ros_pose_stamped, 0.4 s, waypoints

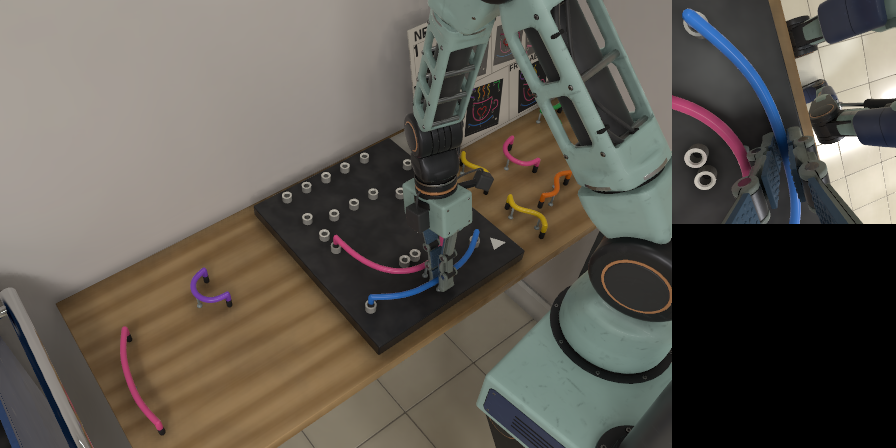R 303 -31 826, -23 3 -97, -96 13 23, 10. Base. Camera -51 547 1695, 48 -46 -75, -69 -72 0
pose: {position: {x: 0.3032, y: -0.0314, z: 0.8260}, orientation: {x: 0.655, y: -0.746, z: -0.089, w: 0.077}}
gripper: {position: 0.0097}
base: {forward: 0.0000, left: 0.0000, turn_left: 0.000}

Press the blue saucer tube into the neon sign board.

pose: {position: {x: 0.3029, y: -0.0314, z: 0.8135}, orientation: {x: 0.655, y: -0.746, z: -0.090, w: 0.080}}
gripper: {position: 0.0077}
base: {forward: 0.0001, left: 0.0000, turn_left: 0.000}
